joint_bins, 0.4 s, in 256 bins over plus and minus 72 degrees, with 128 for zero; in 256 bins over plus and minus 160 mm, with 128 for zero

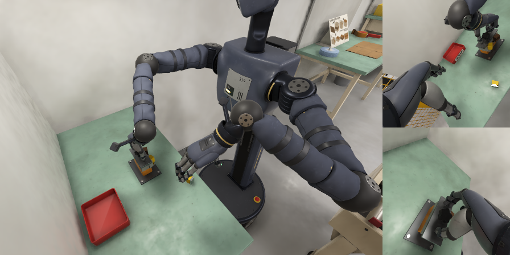R joints 97 7 -111 73 87 -106 153, 565 -93 117, 0 0 -100, 0 -100 0, 60, tips 15 9 124, 24 85 125, 6 85 125, -10 40 66, -21 39 60. L joints 70 59 -48 126 74 -86 35, 473 201 262, 0 0 -100, -91 42 0, 96, tips 15 12 123, 21 -106 124, 4 -106 125, -13 -107 122, -28 -104 102. Torso joints 725. Base. Camera 688 466 737, -43 -60 -68, -81 59 -1

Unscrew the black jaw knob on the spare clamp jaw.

128 128 128 128 128 128 128 133 128 133 128 128 124 128 129 124 128 128 128 128 128 128 128 128 128 128 128 128 128 128 255 128 128 128 128 128 128 128 128 128 128 128 128 128 128 128 128 128 128 128
